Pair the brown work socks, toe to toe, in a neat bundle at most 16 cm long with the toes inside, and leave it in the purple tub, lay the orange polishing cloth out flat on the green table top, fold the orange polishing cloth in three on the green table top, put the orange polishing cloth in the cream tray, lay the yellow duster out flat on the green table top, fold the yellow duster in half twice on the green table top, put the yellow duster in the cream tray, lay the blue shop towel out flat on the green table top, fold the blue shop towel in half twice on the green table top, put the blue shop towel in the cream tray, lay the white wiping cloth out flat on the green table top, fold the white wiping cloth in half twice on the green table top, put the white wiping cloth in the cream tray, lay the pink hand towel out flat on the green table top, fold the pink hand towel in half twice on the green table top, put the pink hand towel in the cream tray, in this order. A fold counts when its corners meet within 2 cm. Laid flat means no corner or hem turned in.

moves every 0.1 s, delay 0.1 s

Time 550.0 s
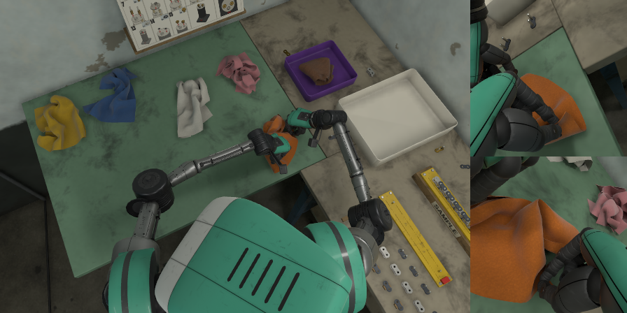C567 R556799401497600502414497552000t516542622i517552623m506543571r490540563l479539557e597750309 L537790369487599491420484443000t516460625i518446626m506455563r490457556l478458551e449729321

Rm500500497r500500497l500500498
Rm500500497r500500497l500500498
Rt499496502i499505502m500500506r500500505l500500504
Rt500499502i500502502l500500505
Ri500500502
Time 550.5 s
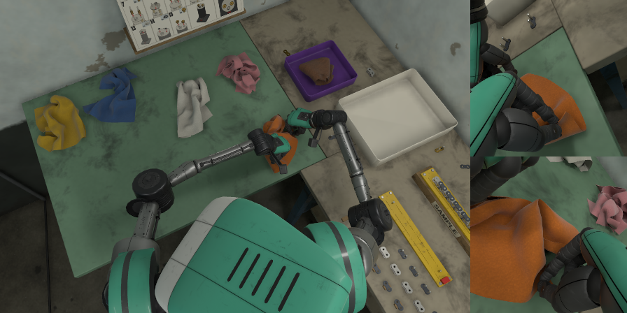C567 R556799401497600502414497552000t515541623i516554625m506543571r490540563l479539557e597750309 L537790369487599491420484442000t516460625i518446626m506455563r490457556l478458551e449729321

Rt500501501i500497500
Rt500503500i501495499
R500500500t500504500i501494498
R500497500i501495499
R500494500t500505500
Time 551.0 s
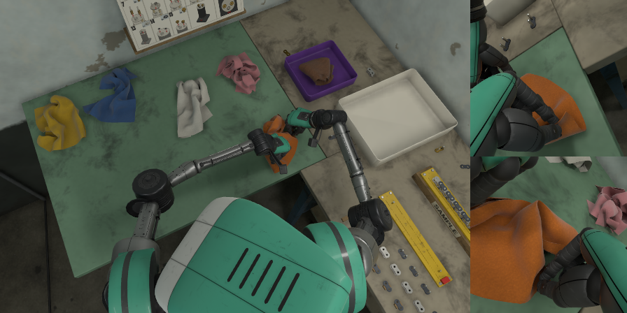C567 R556799401497600502414497551000t515542625i517553626m506544574r490540566l479539559e598750309 L537790369487599491420484443000t516460625i518446626m506455563r490457556l478458551e449729321

R500491500i501494498
R500491500t500504498
R500491500t501511496i502489496m500500498r500501498l500500499
R500493500t500503499i500498500m500500497r500500497l500500497
Rt501512495i501487495m500500497r500500497
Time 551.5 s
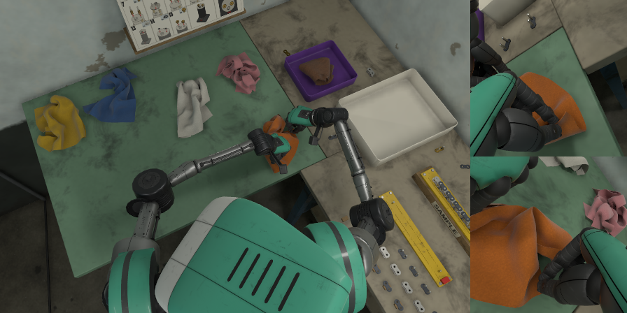C567 R556795401497600502414497552000t515543625i517553626m506544573r490540564l479539558e599749309 L537790369487599491420484443000t516460625i518446626m506455563r490457556l478458551e449729321

Rt501509496i501488496m500500497r500500497l501501497
Ri502489496m500500497r500500497
Rt502510496i502489496m500500497r500500497l500501498
Rt502506498i501495498m500500497r500501498l500501498
Rt501503499i500501500m500500501r500501501l500500501
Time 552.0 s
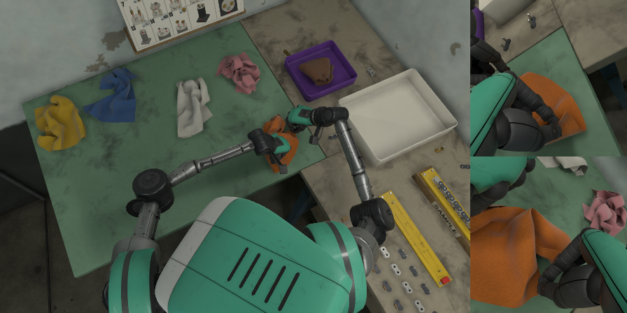C567 R556795401497600502414497552000t514540625i517549625m506544567r490541560l479541554e599749309 L537790369487599491420484443000t516460625i518446626m506455563r490457556l478458551e449729321

R499499500m500500503r500500504l500499503
Rm500500505r500500505l500499504
Rt501504499m500500504l500499503
Rr500500502
Rl500500501
Rm500500501
hold
